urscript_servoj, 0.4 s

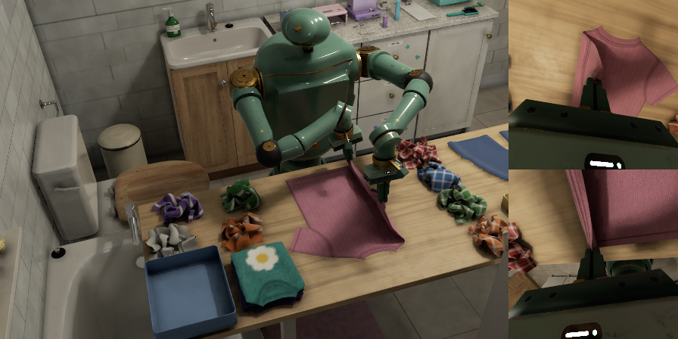R joints 83 5 -84 116 109 -108 144, 317 82 61, -6 21 -98, -1 -98 -21, 3. L joints 114 11 -107 67 126 -89 80, 631 58 126, 15 -2 -99, -1 -100 2, 3. Torso joints 236. Base. Camera 1745 -585 1243, -77 17 -62, 26 96 -7
servoj([1.4547, 0.0826, -1.4730, 2.0297, 1.8940, -1.8936, 2.5136]) # right
rq_move(249) # right
servoj([1.9948, 0.1908, -1.8750, 1.1697, 2.2070, -1.5518, 1.4012]) # left
rq_move(248) # left
set_torso([0.236])
set_base([0.000, 0.000, 0.0000])

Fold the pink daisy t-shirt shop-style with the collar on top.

servoj([1.3768, 0.1962, -1.4338, 2.1148, 1.8244, -1.8405, 2.4360]) # right
rq_move(246) # right
servoj([1.9450, 0.0425, -1.8862, 1.0776, 2.1238, -1.4992, 1.4553]) # left
rq_move(246) # left
